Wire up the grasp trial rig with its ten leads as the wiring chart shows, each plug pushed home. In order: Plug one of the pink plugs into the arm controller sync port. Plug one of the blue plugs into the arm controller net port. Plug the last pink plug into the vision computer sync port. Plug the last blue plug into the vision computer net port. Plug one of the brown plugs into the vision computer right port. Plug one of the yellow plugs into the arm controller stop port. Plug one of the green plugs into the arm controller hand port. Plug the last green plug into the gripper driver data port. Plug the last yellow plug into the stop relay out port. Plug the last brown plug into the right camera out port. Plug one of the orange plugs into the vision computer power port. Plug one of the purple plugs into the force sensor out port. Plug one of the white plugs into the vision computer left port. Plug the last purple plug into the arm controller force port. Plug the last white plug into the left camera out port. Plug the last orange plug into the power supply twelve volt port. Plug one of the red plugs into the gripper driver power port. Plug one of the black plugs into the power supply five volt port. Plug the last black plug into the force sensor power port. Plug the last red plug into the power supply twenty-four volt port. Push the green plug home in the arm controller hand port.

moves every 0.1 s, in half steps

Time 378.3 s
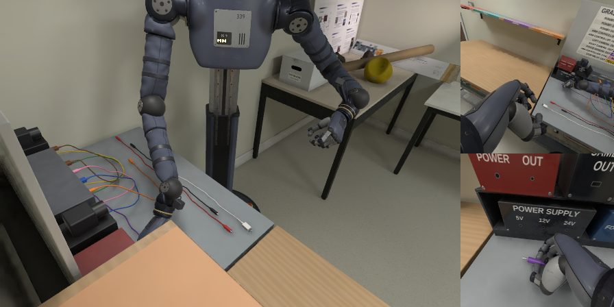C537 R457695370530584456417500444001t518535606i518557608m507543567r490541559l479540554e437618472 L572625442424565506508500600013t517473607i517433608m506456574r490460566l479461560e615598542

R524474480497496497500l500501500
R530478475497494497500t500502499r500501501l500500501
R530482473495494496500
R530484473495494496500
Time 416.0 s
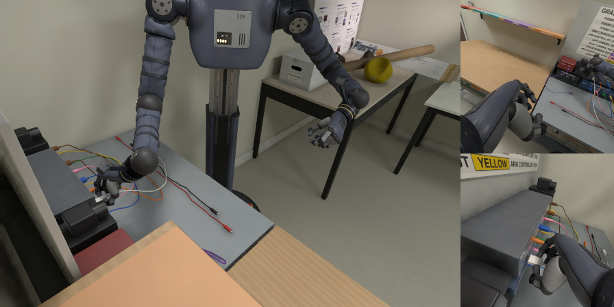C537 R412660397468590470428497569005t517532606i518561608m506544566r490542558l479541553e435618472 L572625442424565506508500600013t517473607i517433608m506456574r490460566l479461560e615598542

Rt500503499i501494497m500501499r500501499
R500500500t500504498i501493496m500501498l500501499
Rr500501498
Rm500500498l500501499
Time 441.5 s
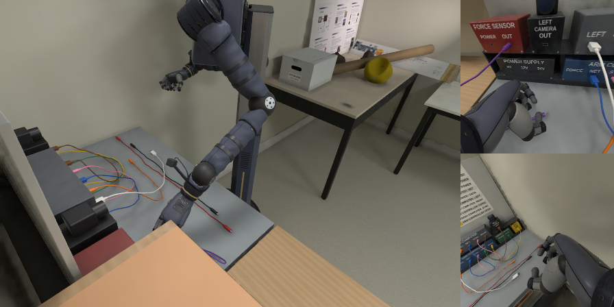C537 R436643564489553416401500514015t517525606i518568607m506544574r490540566l479539559e542608586 L453683395450585515529499596010t518471607i517435608m506456574r490460566l479461560e532606463

L498548493
L499538498
L499526498
L498514499
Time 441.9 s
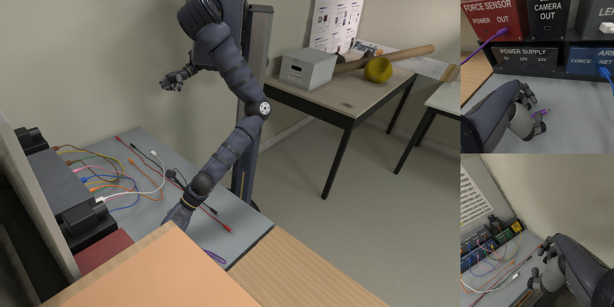C537 R436643564489553416401500514015t517525606i518568607m506544574r490540566l479539559e542608586 L452692394450586514527500596010t518471607i517435608m506456574r490460566l479461560e529608459

L500504500
hold
hold
hold
L500502500
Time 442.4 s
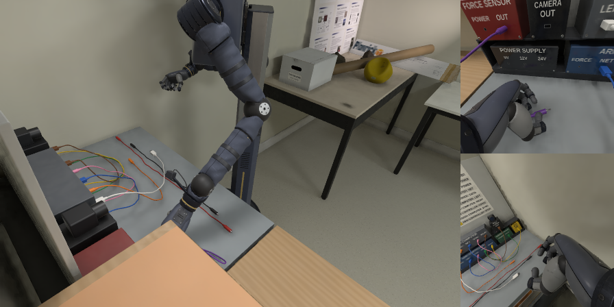C537 R436643564489553416401500514015t517525606i518568607m506544574r490540566l479539559e542608586 L452692394451586514527500596010t518471607i517435608m506456574r490460566l479461560e529608459

L499506502
L499510502
L500512500500502500500
L500510500
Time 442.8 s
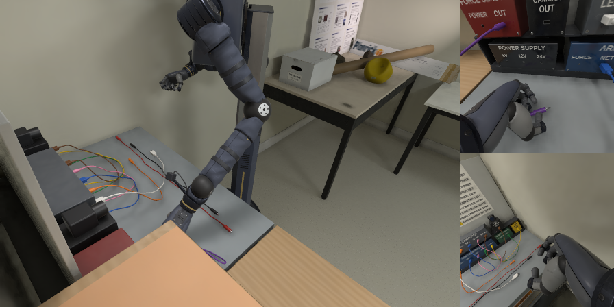C537 R436643564489553416401500514015t517525606i518568607m506544574r490540566l479539559e542608586 L452695394451586515528500596010t518471607i517435608m506456574r490460566l479461560e529608457

L502510501
L500510500499500502500
L500510500
L501510498
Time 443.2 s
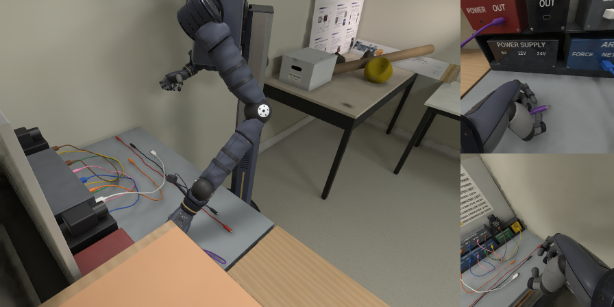C537 R436643564489553416401500514015t517525606i518568607m506544574r490540566l479539559e542608586 L452697394450585515528500596010t518471607i517435608m506456574r490460566l479461560e529607453

L501508498
L502506499
L501506502
L499504502
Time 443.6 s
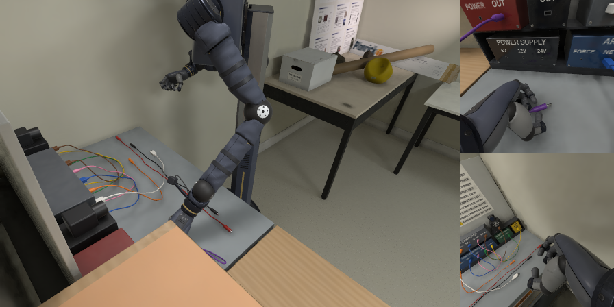C537 R436643564489553416401500514015t517525606i518568607m506544574r490540566l479539559e542608586 L453698394450585515528500596010t518471607i517435608m506456574r490460566l479461560e529606451

L500504500
L500504500
L500504500
hold
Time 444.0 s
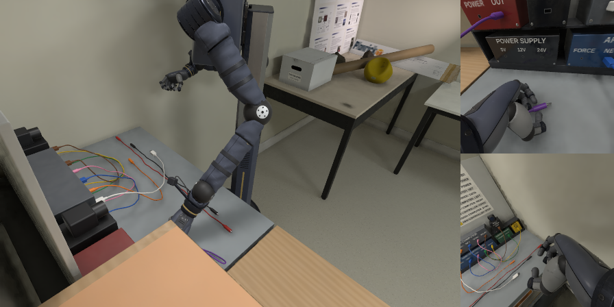C537 R436643564489553416401500514015t517525606i518568607m506544574r490540566l479539559e542608586 L453699394450585514528500596010t518471607i517435608m506456574r490460566l479461560e528606450

L500502500
L500504500
hold
L500500500
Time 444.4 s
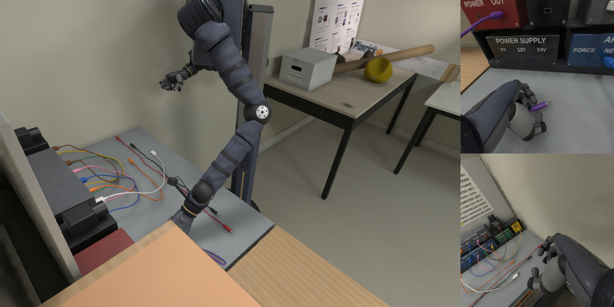C537 R436643564489553416401500514015t517525606i518568607m506544574r490540566l479539559e542608586 L453699394450585514528500596010t518471606i517435608m506456574r490460566l479461560e528606449

Lt499501500
hold
hold
hold
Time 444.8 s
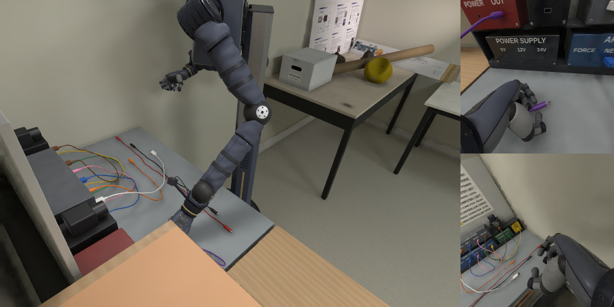C537 R436643564489553416401500514015t517525606i518568607m506544574r490540566l479539559e542608586 L453699394450585514528500596011t517471606i517435608m506456574r490460566l479461560e528606450

hold
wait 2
L499502502t500496500i500505500
hold
Lt500496500i501505500
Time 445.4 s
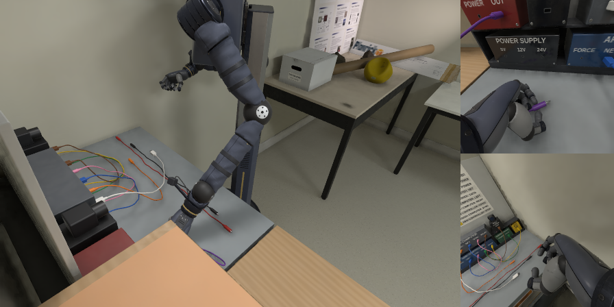C537 R436643564489553416401500514015t517525606i518568607m506544574r490540566l479539559e542608586 L453699394450585514528500596007t518469606i518438608m507456574r490460566l479461560e528606450

L500502500t500497500i501505500
Li501505500
Lt500498500i501505500
Lt500501500i500501499
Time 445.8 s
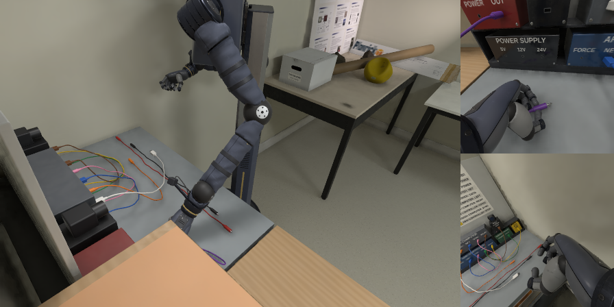C537 R436643564489553416401500514015t517525606i518568607m506544574r490540566l479539559e542608586 L453699394450585514528500596002t518466606i519443608m507456574r490460566l479461560e528606450

Lt500497499i500504498m500500498r500499498l500500498
Lt500495498i500505497m500500497r500500497l501500497
Lm500500497r500500497
Li501505498m500500497r500500497l501499497
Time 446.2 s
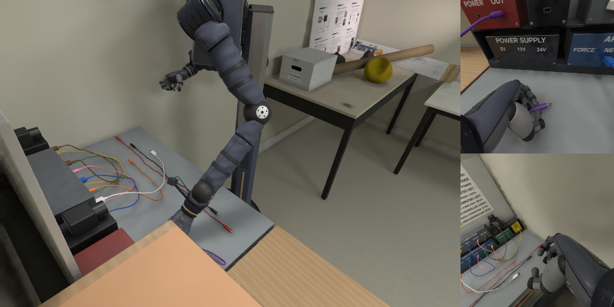C537 R436643564489553416401500514015t517525606i518568607m506544574r490540566l479539559e542608586 L453700394450585514528500596001t518466606i519444607m507456572r490460564l479461557e528606450

L500498500m500500497r500500497
L500494500m500500497r500500497l500500498
L498490499t500497498i501504498m500500497r500500497l500500498
L498482499502500501500t500498499i500503499m500500497l500500498
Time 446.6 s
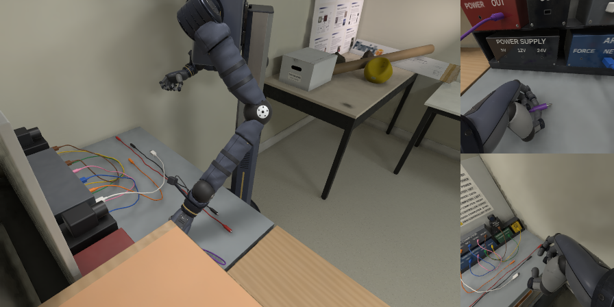C537 R436643564489553416401500514015t517525606i518568607m506544574r490540566l479539559e542608586 L453698394450585515528500596001t518466606i519444608m507456568r490460560l479460555e529606451

L496476499504496501500r500499499l500499499
L492476498506488502500r500498500
L490478499510482503500m500500501l500500501
L489482501512480501500
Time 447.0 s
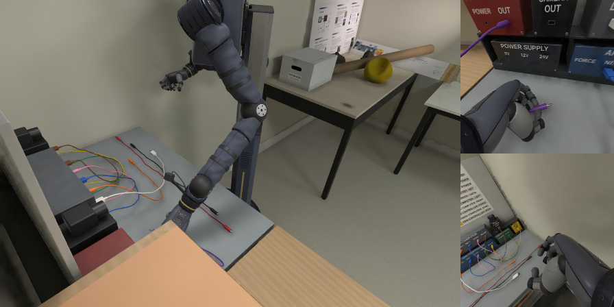C537 R436643564489553416401500514015t517525606i518568607m506544574r490540566l479539559e542608586 L451693394448584515521496598001t518466606i518444608m507456566r490458560l479460554e526611463

L489486501512478501500e468526549
L490490499512478501500e472518534
L490492497512478501500e475516524
L488492499512478501500e475514522
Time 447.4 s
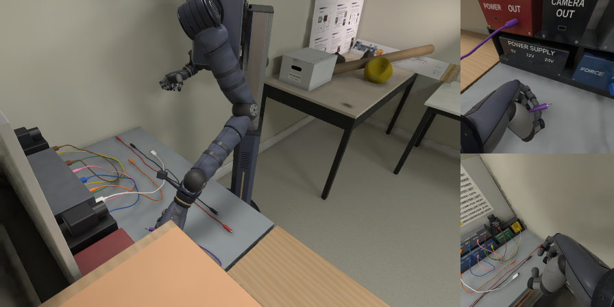C537 R436643564489553416401500514015t517525606i518568607m506544574r490540566l479539559e542608586 L449691394445582514504486599001t518466606i518444608m507456567r490458560l479460554e519616471

L486492498510478501500e476512518
L487492501510478501500e479510515
L487494501512478501500e480510511
L488494499512478501500e481510507
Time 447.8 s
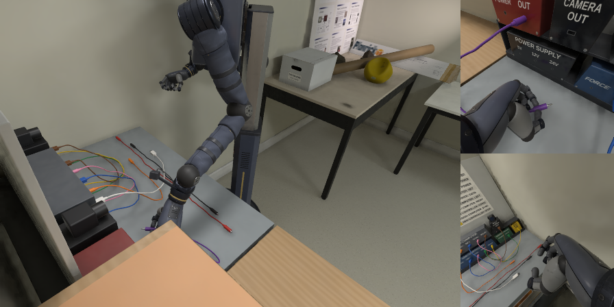C537 R436643564489553416401500514015t517525606i518568607m506544574r490540566l479539559e542608586 L446689394442580511488478597001t518466606i518444608m507456567r490458560l479460554e515618474

L486494498512478501500e482508503
L485492500512478501500e484506500
L484492500512480501500e484506498
L484494500512480501500e485506496
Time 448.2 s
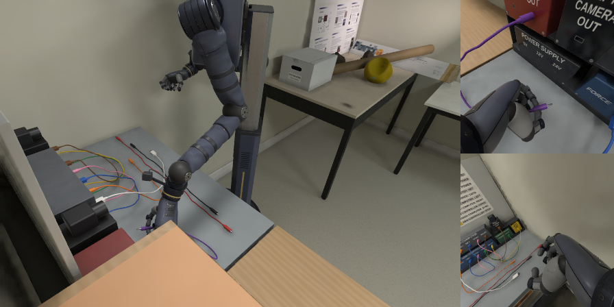C537 R436643564489553416401500514015t517525606i518568607m506544574r490540566l479539559e542608586 L443688393439579509473469591001t518466606i518444608m507456567r490458560l479460554e511619475

L481494501512478501500e485506494
L479496501512478501500e486506492
L479496501512478501500e485506488
L477496502512478501500e485506488
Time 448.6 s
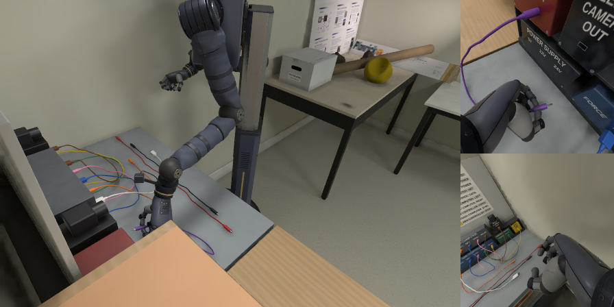C537 R436643564489553416401500514015t517525606i518568607m506544574r490540566l479539559e542608586 L439687393437577505458460582001t518466606i518444608m507456567r490458560l479460554e508621473

L474496503512480501500e483506485
L468498504512480501500e480506482
L464500505512478501500e476506481
L461502506512478501500e474508481
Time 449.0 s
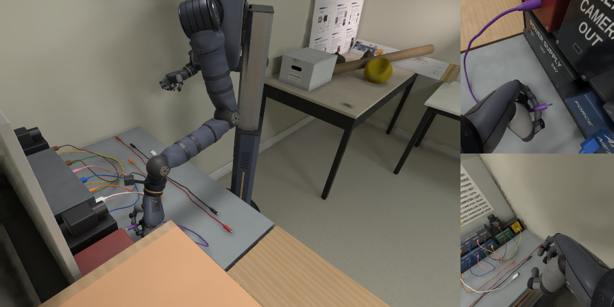C537 R436643564489553416401500513015t517525606i518568607m506544574r490540566l479539559e542608586 L432686394435576502446453570001t518466606i518444608m507456567r490458560l479460554e503622469

L463500506510480501500e477506479
L462500510510484501500e479504478
L464500511508488500500e484502477
L470500510e488500482
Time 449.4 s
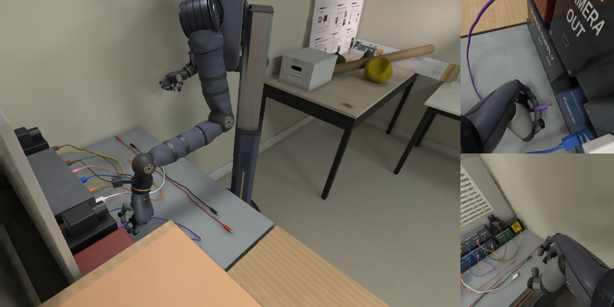C537 R436643564489553416401500514015t517525606i518568607m506544574r490540566l479539559e542608586 L423686396435576499438448559001t518466606i518444608m507456567r490458560l479460554e499623465

L477500508e493500488
L483502510e499500489
L490502508e503498488
L497500503
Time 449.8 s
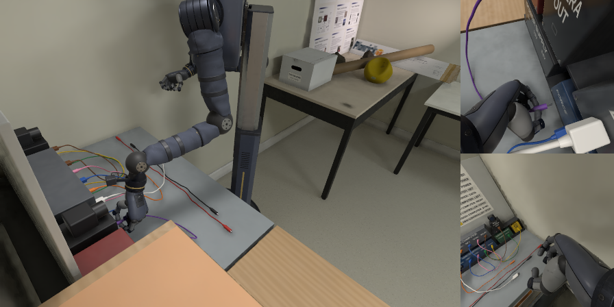C537 R436643564489553416401500514015t517525606i518568607m506544574r490540566l479539559e542608586 L419686398435576499438448558001t518466606i518444608m507456567r490458560l479460554e498623462

hold
hold
hold
hold
L498500499500498500500e502498492
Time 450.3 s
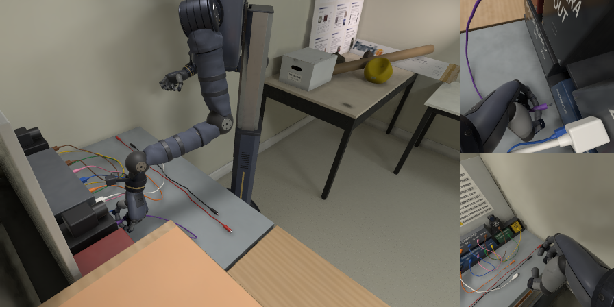C537 R436643564489553416401500514015t517525606i518568607m506544574r490540566l479539559e542608586 L419686398435576499438448558001t518466606i518444608m507456567r490458560l479460554e498623462

L496500499t500499500i501504498m500500501r500501501
L495498495500496500500e503498482
L493496494502496501500
L495498495502496499500e499496479
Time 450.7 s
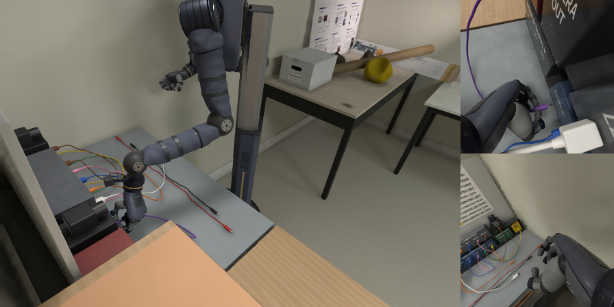C537 R436643564489553416401500514015t517525606i518568607m506544574r490540566l479539559e542608586 L418686397435576498436447556002t517467607i519444608m507456568r490459561l479460555e498623459

L496498493501496498500e500494477
L498498493e501494480
L499500498500498500500e502496484
hold
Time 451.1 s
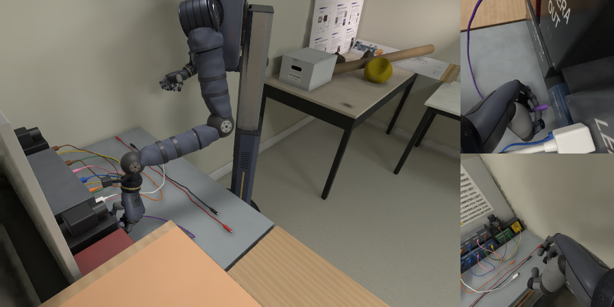C537 R436643564489553416401500514015t517525606i518568607m506544574r490540566l479539559e542608586 L418686396436576496435448555002t517467607i519444608m507456568r490459561l479460555e499621454

L500500500
hold
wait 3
L498502499e504496486
L497502497
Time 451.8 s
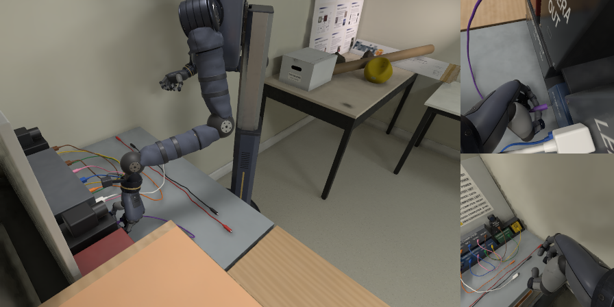C537 R436643564489553416401500514015t517525606i518568607m506544574r490540566l479539559e542608586 L417686396435576496435448555002t517467607i519444608m507456568r490459561l479460555e499621453

L497500495e504494478
hold
L499500498
hold
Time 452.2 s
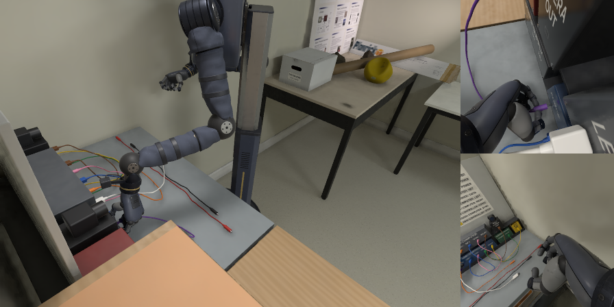C537 R436643564489553416401500514015t517525606i518568607m506544574r490540566l479539559e542608586 L417686395436576496435448555002t517467607i519444608m507456568r490459561l479460555e500620450

L497498497
hold
L499498498
L499498498
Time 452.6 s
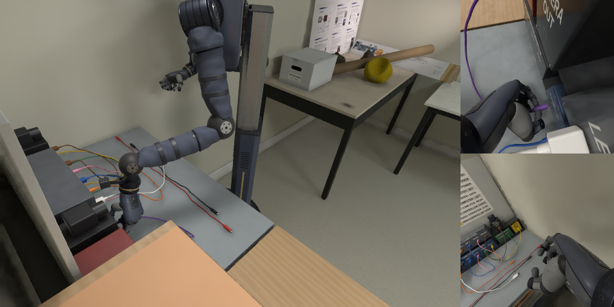C537 R436643564489553416401500514015t517525606i518568607m506544574r490540566l479539559e542608586 L417686395436576496435448555002t517467607i519444608m507456568r490459561l479460555e499620450

L497498497
L495500496
hold
L497500497t500497498
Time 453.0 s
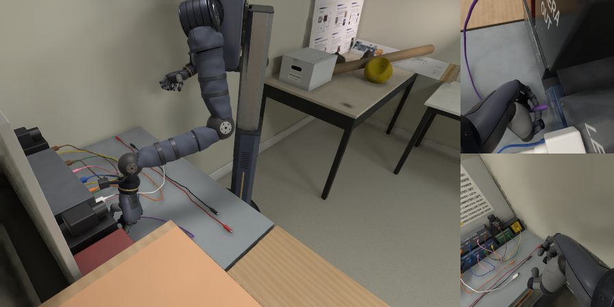C537 R436643564489553416401500513015t517525606i518568607m506544574r490540566l479539559e542608586 L416686394436576496435448555001t517466607i519444608m507456568r490459561l479460555e499620450

L495500495t501497498m500500499r499499499
Lt501496498i500504498m500500498r499499498l500499499
L500500500i501505497m500500497l500499498
Lr500499498
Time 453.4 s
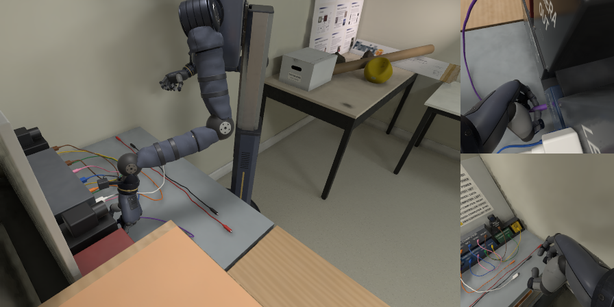C537 R436643564489553416401500514015t517525606i518568607m506544574r490540566l479539559e542608586 L416686394435576496435448555001t517466606i519444608m507456566r490458559l478459554e498620449

Lm500499498r500499498l500499498
Lt501496498m500499498r500499498
hold
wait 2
Lt501495497i501506497
